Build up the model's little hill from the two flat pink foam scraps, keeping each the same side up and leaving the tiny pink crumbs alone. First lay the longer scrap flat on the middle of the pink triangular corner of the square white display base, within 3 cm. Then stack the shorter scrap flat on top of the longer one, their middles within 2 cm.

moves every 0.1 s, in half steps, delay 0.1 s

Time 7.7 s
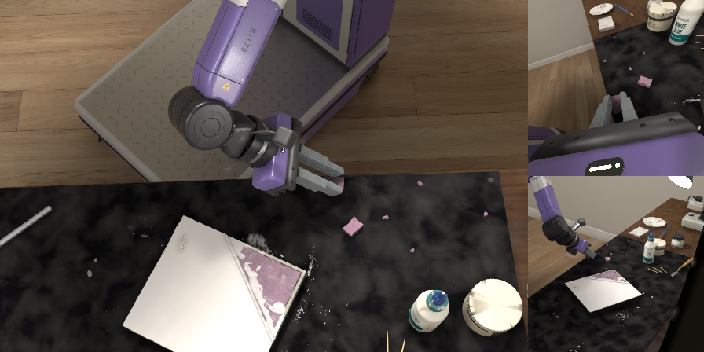C567 R516753353572569493490500401020e497659423

R500494502
R498484500500500500494
R495472495500502500500
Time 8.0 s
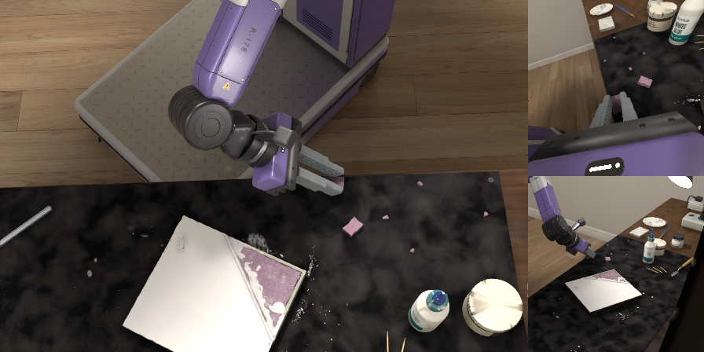C567 R517753353572569493490500401020e497659423

R489462481500508500500
R481458467500518500500
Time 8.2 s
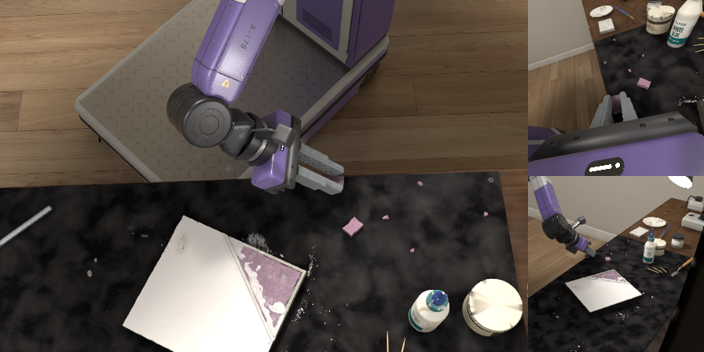C567 R516750353572569492489500401020e497657424

R471464454500526500500
R465472447500532500500
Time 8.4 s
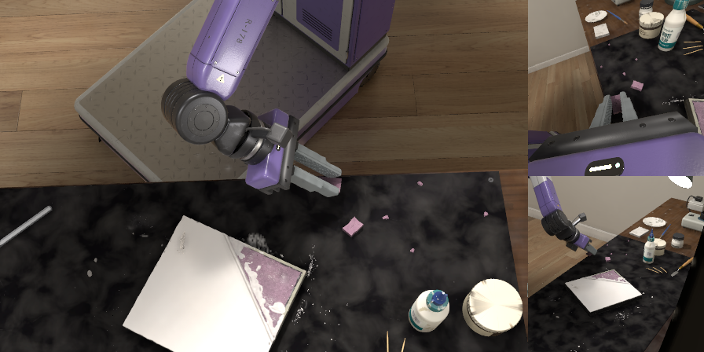C567 R514746349571569488483500401020e497654423

R467480446500534500500
R468486448498534500500
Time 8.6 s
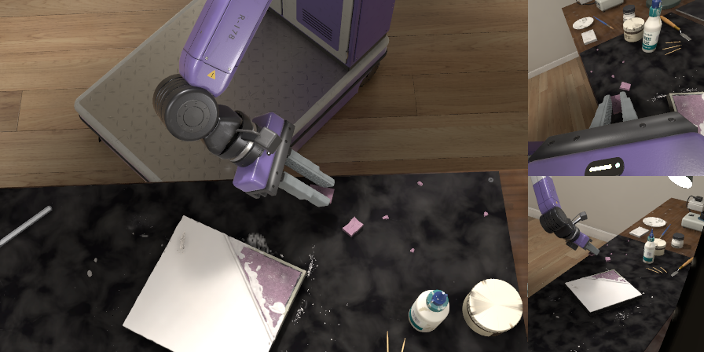C567 R511743343569569480471501404020e497651422

R468492448498536500500e497484496
R468494448500536500500
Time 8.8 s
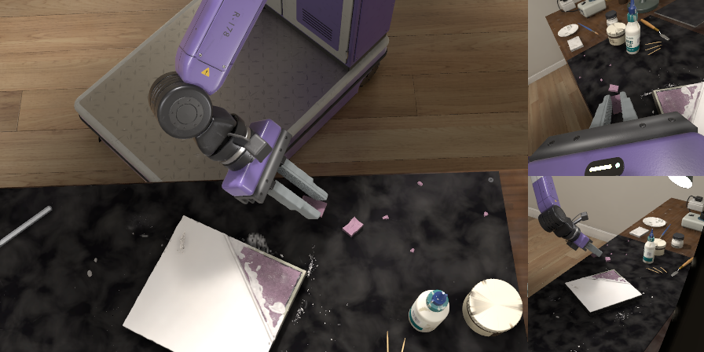C567 R507742337566569471459500409020e496650421

R467496446500534500500
R465498445498534500500
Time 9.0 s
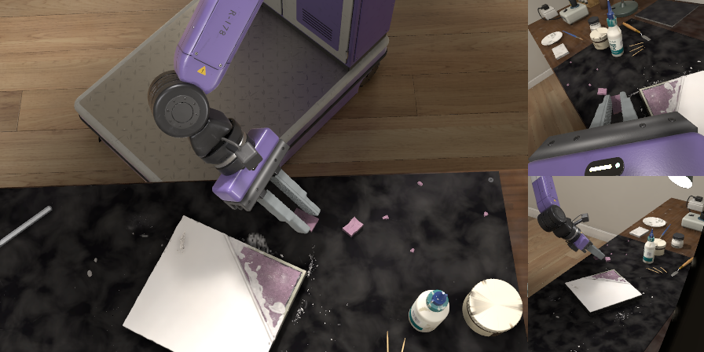C567 R503741330560569460445501417020e496648420

R465502445498534500500
R465506445498530500500e495500483
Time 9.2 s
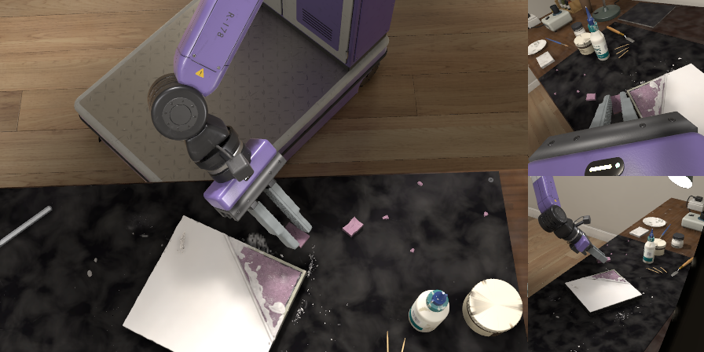C567 R500741325556569455437500422020e496648419

R469510454500522502500
R476512463500514500500
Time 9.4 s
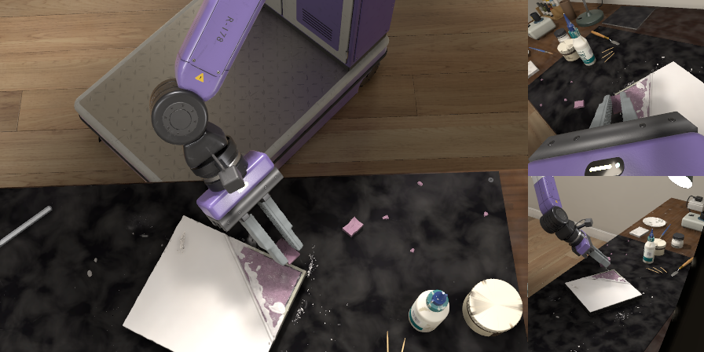C567 R496742319551569448428500430020e495648417

R484516478
R492514489
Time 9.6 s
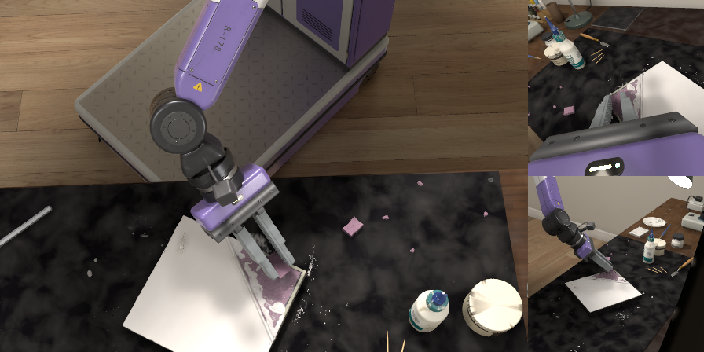C567 R493744315547569446424500435020e494649415

R495506497
hold
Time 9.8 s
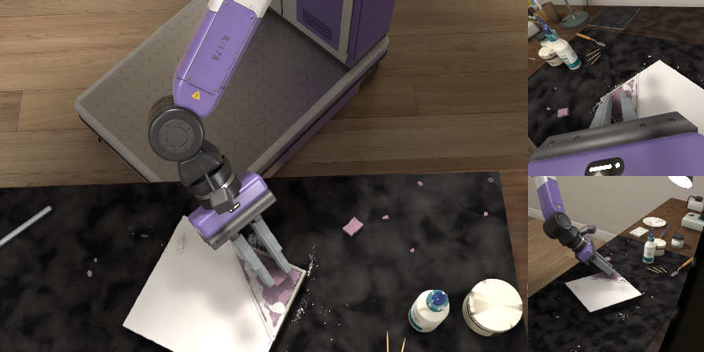C567 R492746313547569445424500435020e494652413

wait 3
R500496502
hold
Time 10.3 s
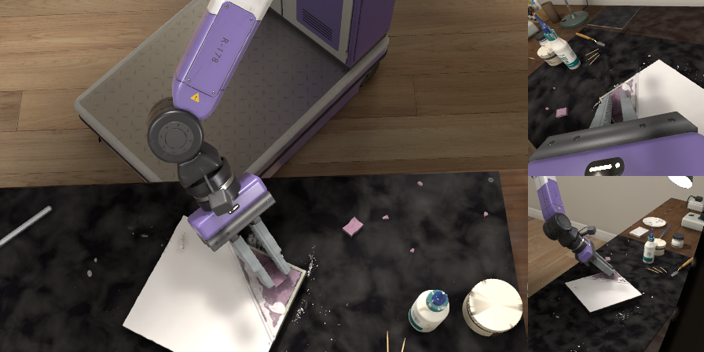C567 R493746313547569445424500435020e494652413

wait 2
R500502500
R500506500
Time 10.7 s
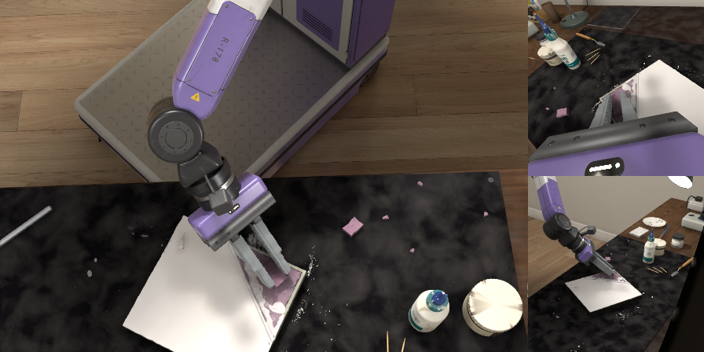C567 R493746313547569445424500435020e494652413

R500506500
R500502500500500500514
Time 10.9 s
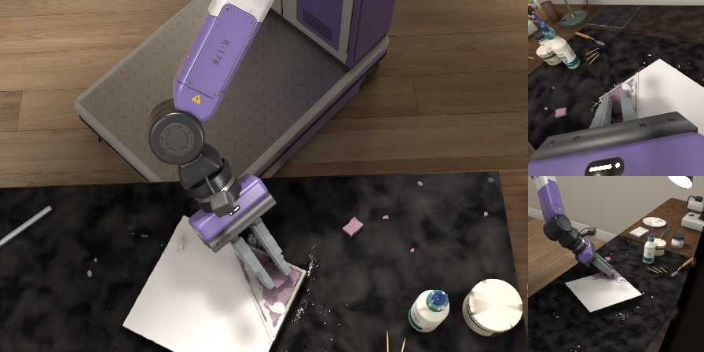C567 R493747313547569445424500435020e494653413

R498500500500502500509
hold
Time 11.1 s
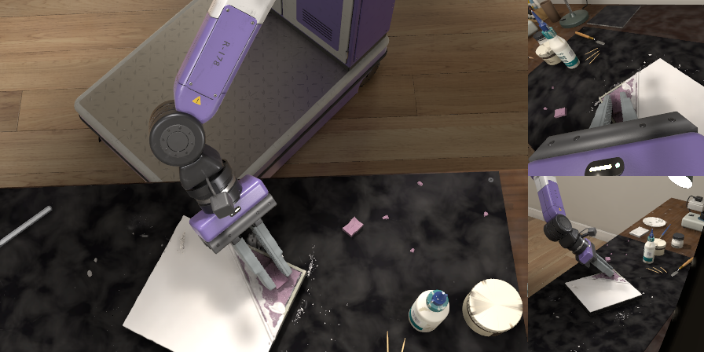C567 R493748312547569445424500435022e494653413

hold
hold
